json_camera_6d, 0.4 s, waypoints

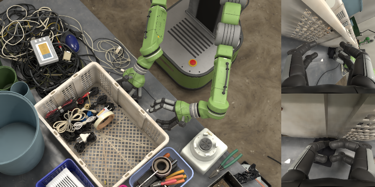R -81 20 1933, -50 76 41, -73 -62 27, 0, tips 0 0 147, 18 11 108, -18 11 108, -18 -11 108. L 61 91 1827, -93 15 34, -30 -83 -48, 60, tips 18 38 147, 18 -38 147, -18 -38 146, -18 38 146. Camera 1795, 1 -41 -91
{"right": {"position": [-0.081, 0.020, 1.933], "rotation": [-0.465, 0.166, -0.870, -0.732, -0.625, 0.272], "gripper": 0.000, "thumb": [0.000, 0.000, 0.147], "index": [0.018, 0.011, 0.108], "middle": [-0.018, 0.011, 0.108], "ring": [-0.018, -0.011, 0.108]}, "left": {"position": [0.061, 0.091, 1.827], "rotation": [-0.208, 0.545, -0.813, -0.301, -0.826, -0.477], "gripper": 0.060, "thumb": [0.018, 0.038, 0.147], "index": [0.018, -0.038, 0.147], "middle": [-0.018, -0.038, 0.146], "ring": [-0.018, 0.038, 0.146]}}

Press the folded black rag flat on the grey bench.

{"right": {"position": [-0.081, 0.022, 1.935], "rotation": [-0.465, 0.166, -0.870, -0.732, -0.624, 0.272], "gripper": 0.000, "thumb": [0.000, 0.000, 0.147], "index": [0.018, 0.011, 0.108], "middle": [-0.018, 0.011, 0.108], "ring": [-0.018, -0.011, 0.108]}, "left": {"position": [0.061, 0.091, 1.827], "rotation": [-0.208, 0.545, -0.813, -0.301, -0.826, -0.477], "gripper": 0.060, "thumb": [0.018, 0.038, 0.147], "index": [0.018, -0.038, 0.147], "middle": [-0.018, -0.038, 0.146], "ring": [-0.018, 0.038, 0.147]}}
